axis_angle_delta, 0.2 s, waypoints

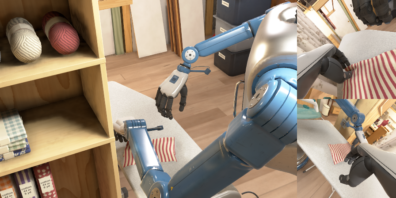R 535 -420 1002, -1 0 -100, 44 90 0, 60, tips 21 26 176, 30 107 178, 5 107 178, -18 107 173, -39 110 155. L 703 -252 910, 16 -19 -97, -63 73 -25, 21, tips 21 -45 176, 30 -87 178, 5 -87 178, -17 -88 173, -39 -90 155. Camera 84 985 2028, 32 -78 -54, -93 -36 -5

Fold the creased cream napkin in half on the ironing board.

right position: 0.0 0.0 0.0; gripper: 6.0; thumb: 0.0 0.1 0.0; index: 0.0 0.0 0.0; middle: 0.0 0.0 0.0; ring: 0.0 0.0 0.0; little: 0.0 -0.1 0.0
left position: 0.0 -0.2 0.1; rotation: -0.10 -1.00 0.00 0.4; gripper: 2.3; thumb: 0.0 0.0 0.0; index: 0.0 -0.2 0.0; middle: 0.0 -0.2 0.0; ring: 0.0 -0.2 0.0; little: 0.0 -0.2 0.0
